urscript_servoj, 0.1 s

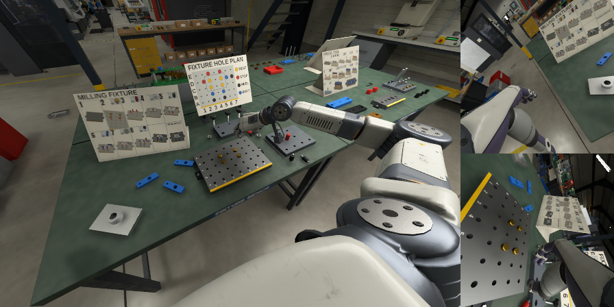R joints 56 76 -61 107 85 -42 -45, 567 -351 971, 43 -19 -88, 45 89 3, 34, tips 15 22 124, 23 71 125, 6 71 125, -10 40 65, -21 39 59. L joints -9 75 46 119 80 -94 18, 412 464 1136, 0 0 -100, -100 0 0, 96, tips 15 12 123, 21 -106 124, 4 -106 125, -13 -107 122, -28 -104 102. Torso joints 705. Base. Head -28 47. Camera 121 -37 1417, 61 -32 -73, -47 -88 0
servoj([0.9798, 1.3246, -1.0610, 1.8615, 1.4880, -0.7366, -0.7891]) # right
rq_move(165) # right
set_thumb([0.015, 0.022, 0.124]) # right
set_index([0.023, 0.071, 0.125]) # right
set_middle([0.006, 0.071, 0.125]) # right
set_ring([-0.010, 0.040, 0.065]) # right
set_little([-0.021, 0.039, 0.059]) # right
servoj([-0.1508, 1.3005, 0.7987, 2.0770, 1.3991, -1.6465, 0.3059]) # left
rq_move(0) # left
set_thumb([0.015, 0.012, 0.123]) # left
set_index([0.021, -0.106, 0.124]) # left
set_middle([0.004, -0.106, 0.125]) # left
set_ring([-0.013, -0.107, 0.122]) # left
set_little([-0.028, -0.104, 0.102]) # left
set_torso([0.705])
set_base([0.000, 0.000, 0.0000])
set_head([-0.4850, 0.8126])

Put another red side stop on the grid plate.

servoj([0.9606, 1.3775, -1.0292, 1.7094, 1.7550, -0.8441, -0.9451]) # right
rq_move(157) # right
set_thumb([0.015, 0.021, 0.125]) # right
set_index([0.023, 0.073, 0.125]) # right
set_middle([0.006, 0.073, 0.125]) # right
set_ring([-0.011, 0.040, 0.066]) # right
servoj([-0.1511, 1.3022, 0.7975, 2.0767, 1.3990, -1.6459, 0.3064]) # left
set_base([0.000, 0.000, 0.0001])
